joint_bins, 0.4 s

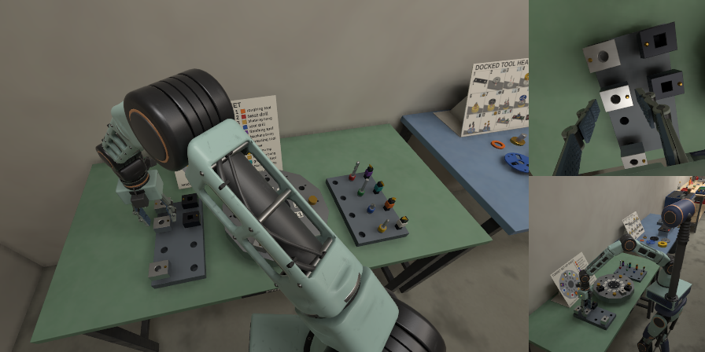R joints -50 53 5 79 -4 48 42, 382 476 70, 0 1 -100, 24 -97 -1, 66. Torso joints 440. Base. Camera -2 138 724, 65 2 -76, 3 -100 0

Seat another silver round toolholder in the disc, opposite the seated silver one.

128 138 127 126 128 120 128 121 128 128 128 128
